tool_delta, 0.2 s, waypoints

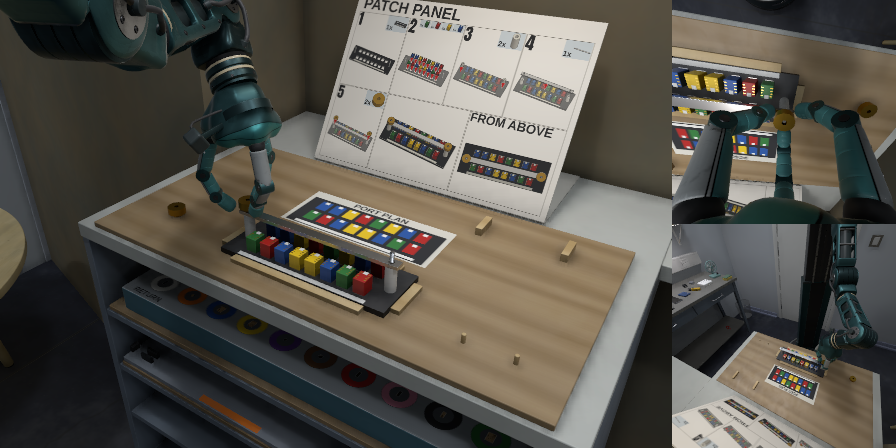R -119 389 723, 0 100 0, -56 0 83, 28, tips 0 -21 152, 20 12 152, -19 11 152. Base. Camera 464, 0 51 86, 100 0 0

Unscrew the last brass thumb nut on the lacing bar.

R500500500500500486495t500502500i498498500m502499500 B500500500
